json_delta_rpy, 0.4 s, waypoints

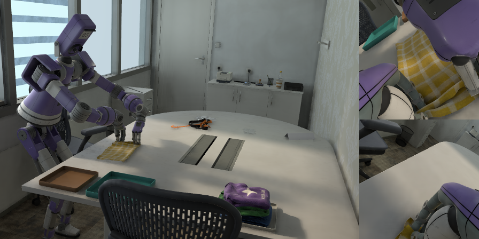R 369 144 14, 0 -1 -100, -15 99 -1, 0, tips 16 42 121, 21 56 124, 4 58 124, -13 55 122. L 482 167 15, 1 -1 -100, -17 98 -2, 1, tips 16 -41 122, 21 -57 124, 4 -57 124, -12 -54 121. Base. Camera 1363 -1917 782, -26 93 -26, 96 29 6

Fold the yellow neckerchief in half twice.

{"right": {"position": {"x": -0.3, "y": -2.0, "z": 4.5}, "rotation": {"roll": 0.0, "pitch": 0.0, "yaw": 0.1}, "thumb": {"thumb_x": 0.0, "thumb_y": 4.3, "thumb_z": -1.5}, "index": {"index_x": -0.2, "index_y": -2.8, "index_z": -1.1}, "middle": {"middle_x": 0.2, "middle_y": -2.0, "middle_z": -0.8}, "ring": {"ring_x": 0.0, "ring_y": -0.1, "ring_z": 0.0}}, "left": {"position": {"x": 0.7, "y": -1.4, "z": 4.3}, "rotation": {"roll": 0.3, "pitch": 0.1, "yaw": 0.0}, "grip": 0.00, "thumb": {"thumb_x": 0.1, "thumb_y": -8.2, "thumb_z": -2.8}, "index": {"index_x": -0.7, "index_y": 6.1, "index_z": -1.6}, "middle": {"middle_x": 0.0, "middle_y": 2.9, "middle_z": -0.9}, "ring": {"ring_x": -0.1, "ring_y": 1.7, "ring_z": 0.2}}, "base": {"forward": -0.1, "left": 0.0, "turn_left": 0.0}}
